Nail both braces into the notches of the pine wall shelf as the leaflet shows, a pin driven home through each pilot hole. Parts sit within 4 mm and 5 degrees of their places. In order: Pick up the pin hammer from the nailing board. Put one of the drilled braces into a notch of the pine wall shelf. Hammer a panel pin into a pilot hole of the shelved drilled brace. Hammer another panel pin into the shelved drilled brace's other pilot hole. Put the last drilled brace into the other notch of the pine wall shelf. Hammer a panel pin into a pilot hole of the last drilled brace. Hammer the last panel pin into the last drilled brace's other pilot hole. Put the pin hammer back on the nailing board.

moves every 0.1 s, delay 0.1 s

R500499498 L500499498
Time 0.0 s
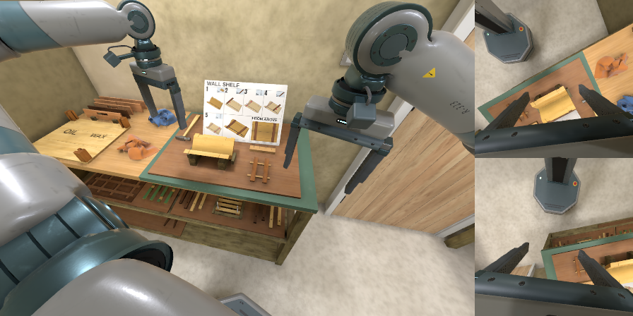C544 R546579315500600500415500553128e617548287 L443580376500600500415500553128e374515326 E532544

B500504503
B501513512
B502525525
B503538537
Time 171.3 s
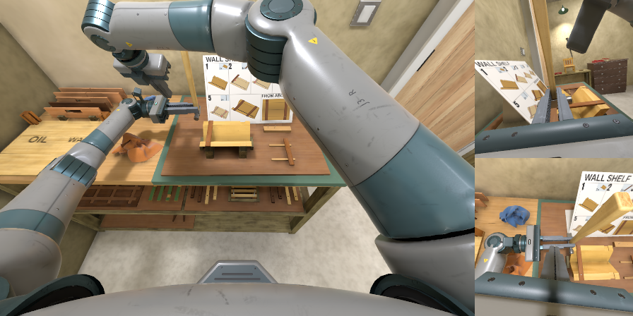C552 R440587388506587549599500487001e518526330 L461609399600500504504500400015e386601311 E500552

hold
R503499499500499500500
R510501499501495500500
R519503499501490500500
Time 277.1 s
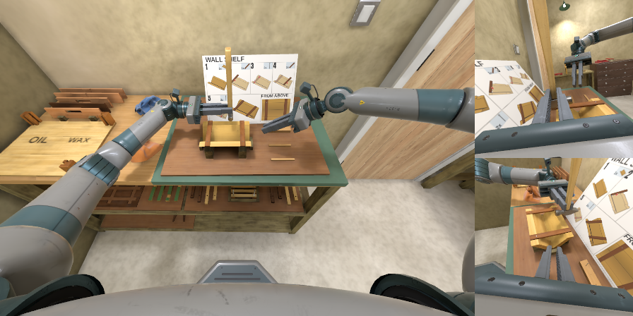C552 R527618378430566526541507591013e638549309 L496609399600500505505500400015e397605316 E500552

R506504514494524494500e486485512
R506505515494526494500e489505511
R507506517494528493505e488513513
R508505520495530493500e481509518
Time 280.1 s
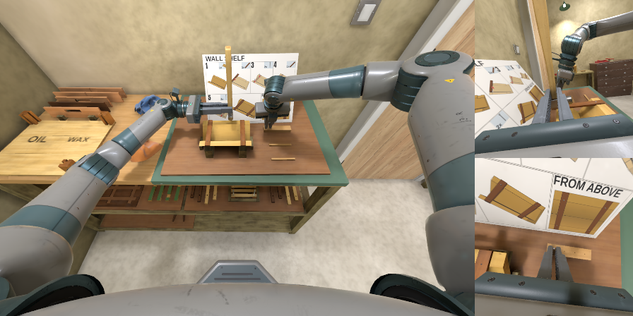C552 R537639405508592538600491501008e599547335 L496608399600500505505500400015e397605316 E500552

hold
hold
R500499499500500500497
hold
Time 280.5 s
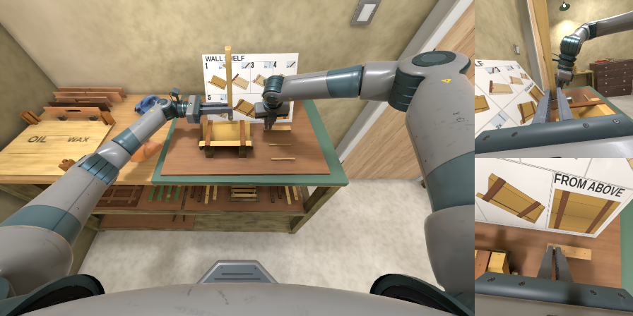C552 R537639405508592537600490501008e598547335 L496608399600500505505500400015e397605316 E500552

hold
R500499499500500500497
hold
hold
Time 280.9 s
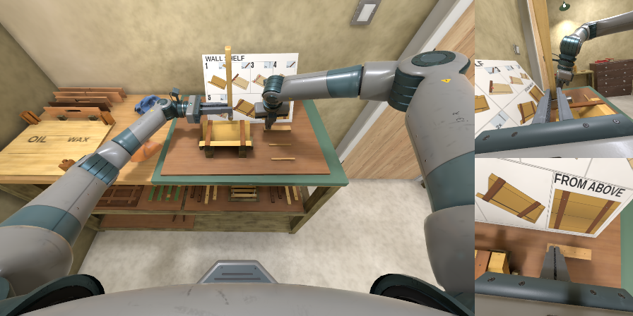C552 R537639405509592537600490501002e598547335 L496608399600500505505500400015e397605316 E500552

R500499499501500500504
hold
R500498499
R500495499
R500492499
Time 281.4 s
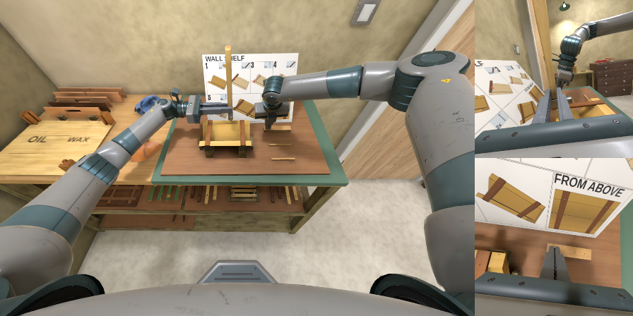C552 R537639405509592538600490501002e598547335 L496608399600500505505500400015e397605316 E500552

R500489500
R500489500
R500491500
hold
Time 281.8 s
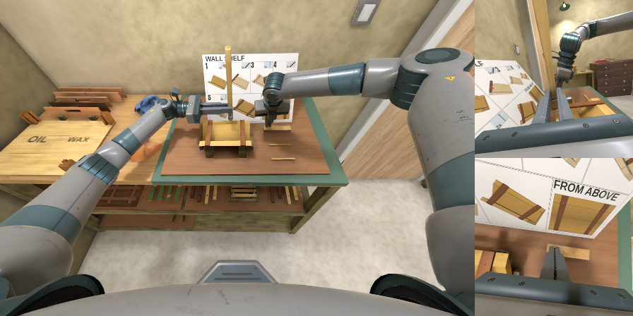C552 R537636405509592538600490501002e599545335 L496608399600500505505500400015e397605316 E500552

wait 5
R501499498
hold
hold
hold
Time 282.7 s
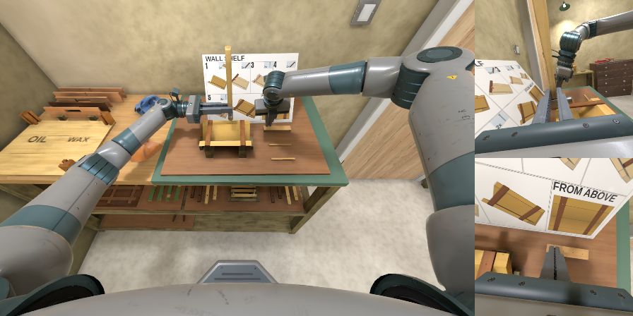C552 R537636405509592538600490501002e599545335 L496608399600500505505500400015e397605316 E500552

hold
R500492493
R500486487500498500500
R498483481499490500500
R495487479498480500500
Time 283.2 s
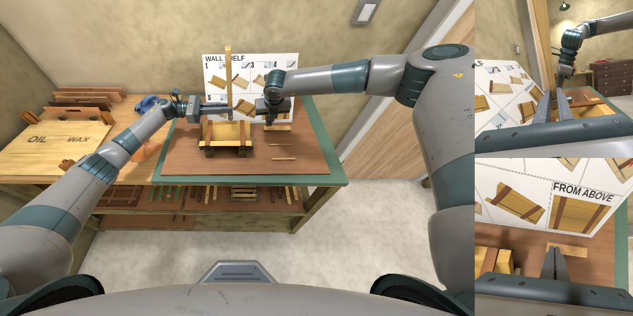C552 R537633403508592538599490502002e600544334 L496608399600500505505500400015e397605316 E500552

R492493480497472500500e518495492
R491497483496468500500e515496493
R490500485496467500500
R490501485496466500500
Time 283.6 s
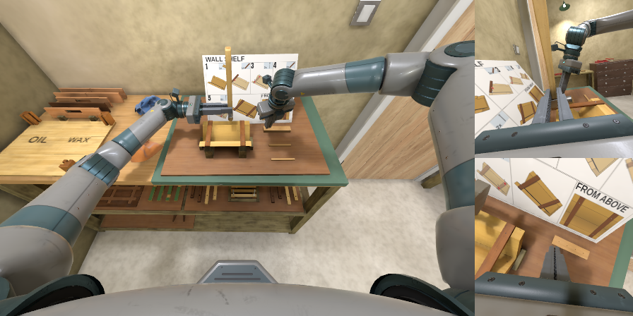C552 R534632397497593536594490534002e606541332 L496609399600500505505500400015e397605316 E500552

R490501485497466501500
R491501485497466501500
R491501484497466501500
R491501484497466500500
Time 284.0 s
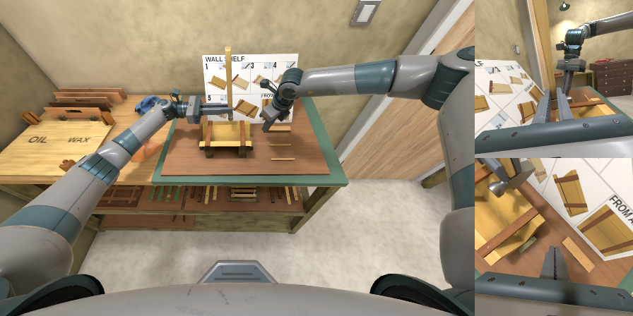C552 R531632392484595528573493568002e611542330 L496609399600500505505500400015e397605316 E500552

R491501484497466500500e501506500
R492501484497466500500
R492501484497466500500
R493501484497467500500
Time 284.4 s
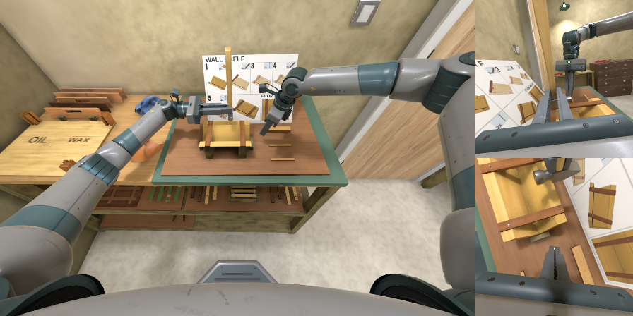C552 R528633387475595516541495591002e612544329 L496609399600500505505500400015e397605316 E500552

R493501485497469500500
R494503486497472500500
R492510489498480500500
R490516493499488500500
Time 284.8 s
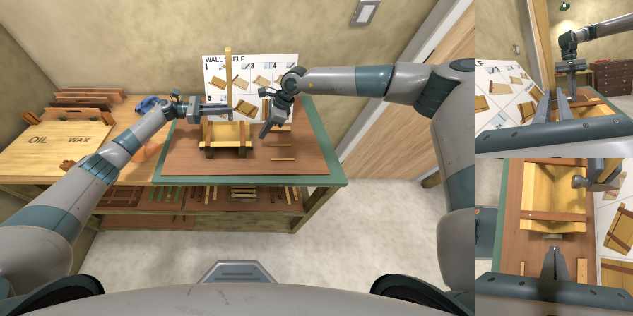C552 R526634382471596503506499600002e611548329 L496609399600500505505500400015e397605316 E500552

R489519497
R491517498
R494511499
hold
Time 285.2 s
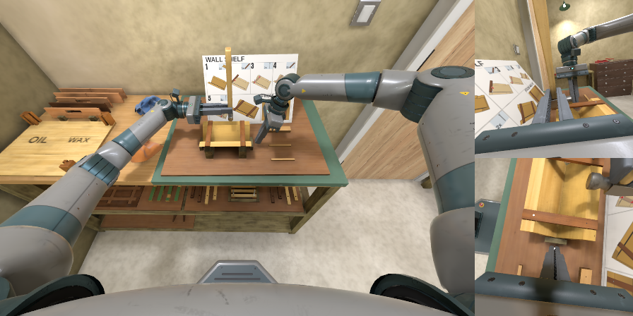C552 R523641381471596500499500600002e608552331 L496609399600500505505500400015e398605316 E500552

hold
hold
R499499499500500499500
R498499498
R496500498500500498500
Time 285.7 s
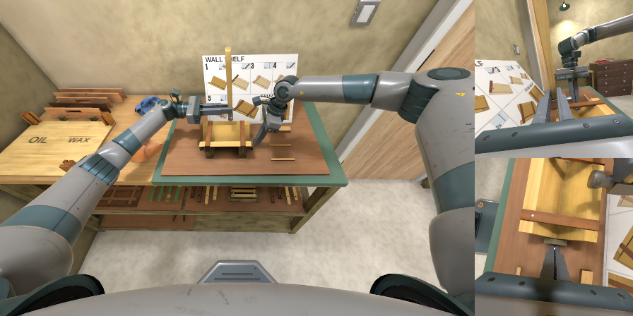C552 R522642381472596500499499600002e607553332 L496609399600500505505500400015e397605316 E500552

hold
R497501498
R498502499
hold
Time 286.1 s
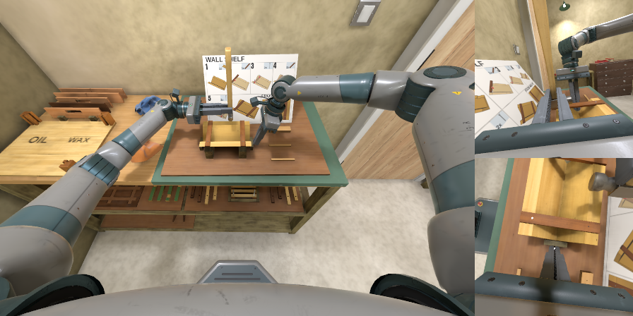C552 R521642381473596500499499600002e606552332 L496609399600500505505500400015e398605316 E500552

R499501499500500500514
R499501499500500500506
hold
hold
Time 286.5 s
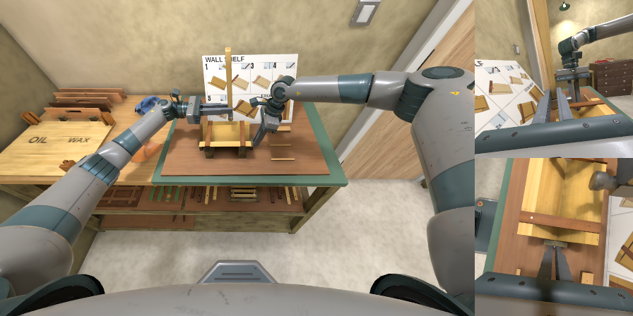C552 R521642381473596500499500600006e605553333 L496609399600500505505500400015e397605316 E500552

R499499498
hold
hold
hold
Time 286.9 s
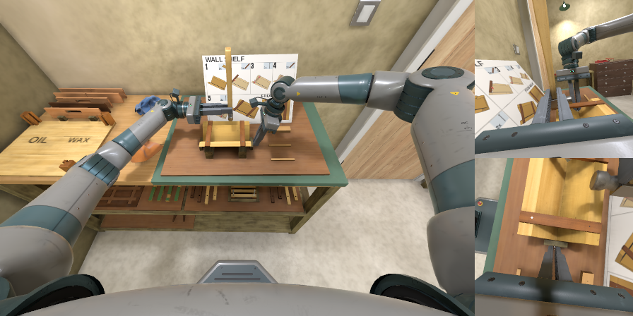C552 R521643381473596500499500600006e605553333 L496609399600500505505500400015e397605316 E500552

R499499499500500503500
R499500499500500505500
R499501499500500508500
R500501499500500510500
R500502499500500510500
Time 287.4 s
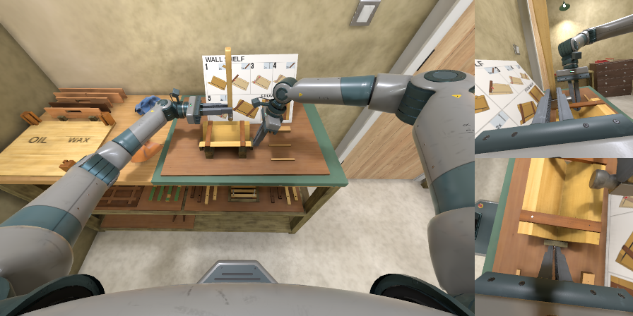C552 R521643381469595500499500600006e607554331 L496609399600500505505500400015e397605316 E500552

R501502499500500509500
hold
hold
hold
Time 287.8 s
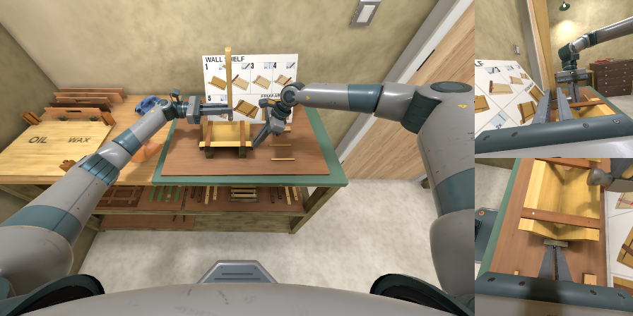C552 R521644381459591500499500600006e612559329 L496609399600500505505500400015e397605316 E500552

hold
R500498499500500500497
hold
hold
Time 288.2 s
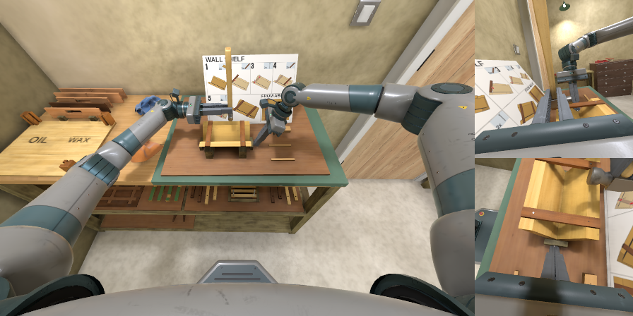C552 R521644381459591500499500600000e612559329 L496609399600500505505500400015e397605316 E500552

hold
hold
hold
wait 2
R500499498500500500507
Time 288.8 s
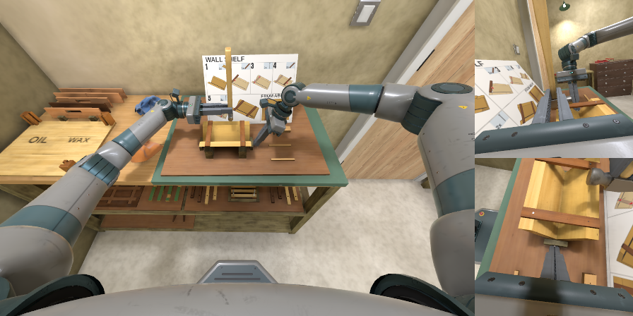C552 R521644381459591500499500600001e612559329 L496609399600500505505500400015e397605316 E500552

hold
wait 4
R501499499
R501500499
hold
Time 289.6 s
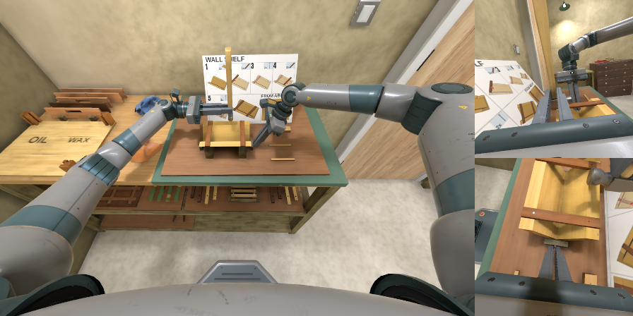C552 R521644381459591500499500600006e612559328 L496609399600500505505500400015e397605316 E500552

hold
hold
hold
R500499499500500500497
hold
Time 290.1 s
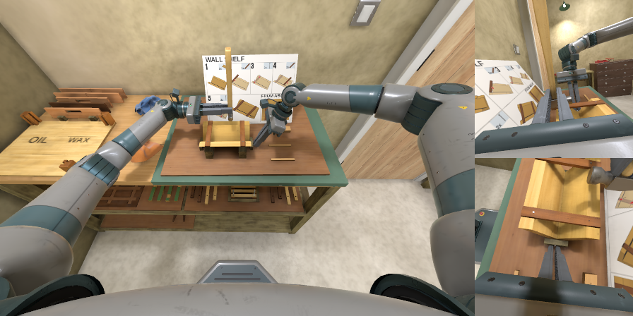C552 R521644381459591500499500600002e612559328 L496609399600500505505500400015e397605316 E500552

hold
hold
hold
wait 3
R503491498
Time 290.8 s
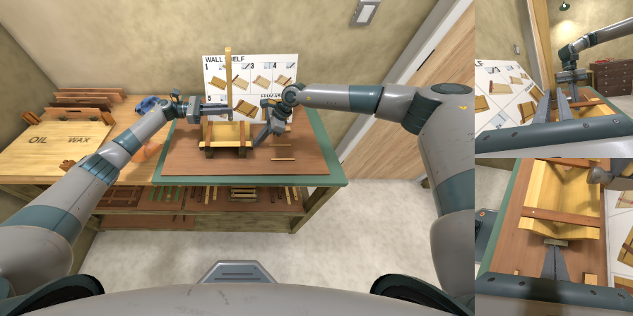C552 R521644381459591499499500600001e612559328 L496609399600500505505500400015e397605316 E500552

R506482498e505489498
R507463498e505479499
R505449499e506471498
R501436500500502500500
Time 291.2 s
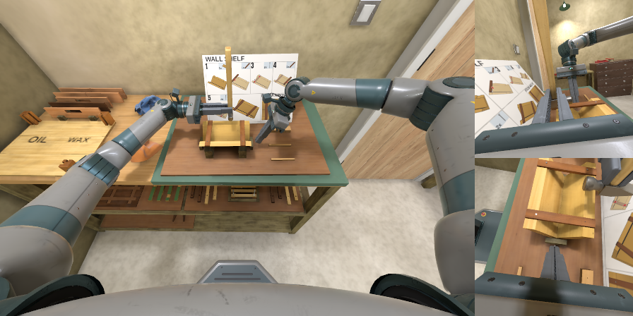C552 R523636381459591500499500600001e614556328 L496609399600500505505500400015e397605316 E500552

R498434500500506500500
R495443502501513501500
R492457504501521501500
R490471506501528501500
